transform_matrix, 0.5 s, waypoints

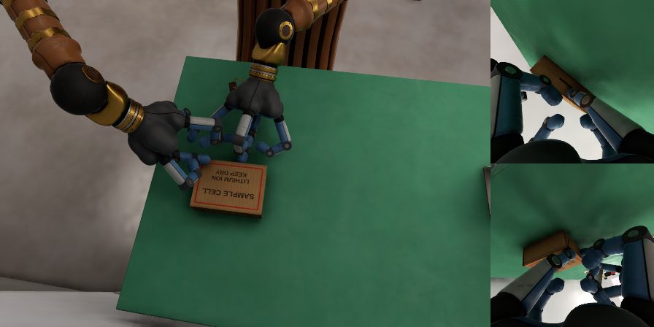R 574 -140 65, -1 60 -80, -34 75 57, 19, tips 0 -4 180, 34 0 133, 0 35 132, -34 0 132. L 552 -60 36, 79 -14 -60, -59 10 -80, 14, tips 0 0 179, 35 0 132, 0 -34 132, -34 0 132. Base. Camera 832 14 708, -37 -9 -93, -15 99 -3
right matrix: -0.939 -0.344 -0.010 0.574 -0.280 0.747 0.603 -0.140 -0.200 0.569 -0.798 0.065; gripper: 0.019; thumb: 0.000 -0.004 0.180; index: 0.034 0.000 0.133; middle: 0.000 0.035 0.132; ring: -0.034 0.000 0.132
left matrix: -0.165 -0.591 0.790 0.552 -0.986 0.095 -0.135 -0.060 0.005 -0.801 -0.599 0.036; gripper: 0.014; thumb: 0.000 0.000 0.179; index: 0.035 0.000 0.132; middle: 0.000 -0.034 0.132; ring: -0.034 0.000 0.132
base: 0.000 0.000 0.000

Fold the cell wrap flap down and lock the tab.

right matrix: -0.939 -0.344 -0.009 0.575 -0.280 0.748 0.601 -0.141 -0.200 0.567 -0.799 0.068; gripper: 0.026; thumb: 0.000 -0.009 0.183; index: 0.034 0.000 0.132; ring: -0.034 0.000 0.133
left matrix: -0.165 -0.589 0.791 0.549 -0.986 0.095 -0.135 -0.061 0.004 -0.802 -0.597 0.038; gripper: 0.013
